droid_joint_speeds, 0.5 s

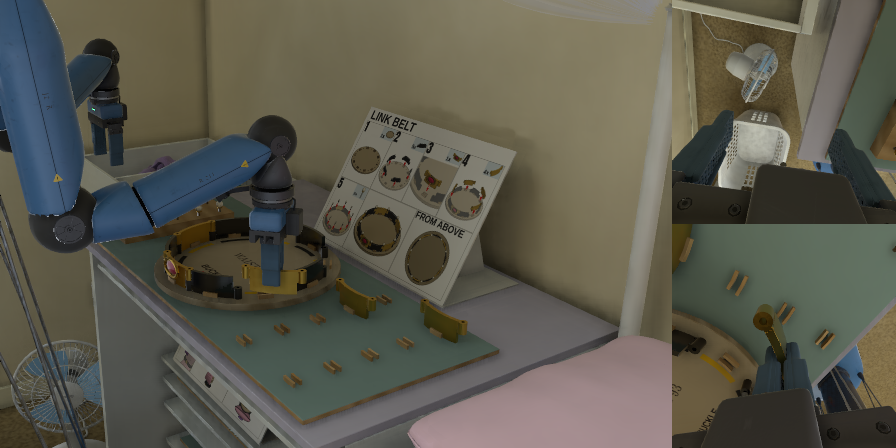R joints 11 -1 114 0 -113 34, 410 -281 103, 0 -1 -100, -71 -71 1, 7. L joints 37 12 101 0 -113 -37, 417 467 123, 0 0 -100, 0 -100 0, 94. Torso joints 698. Base. Camera -216 -1350 648, 54 77 -34, 82 -57 2

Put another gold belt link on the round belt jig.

[-0.42, 0.12, -0.16, 0.00, 0.04, -0.27, 1.00, 0.00, 0.00, 0.00, 0.00, 0.00, 0.00, 0.00, 0.000, 0.000, 0.000, 0.000]
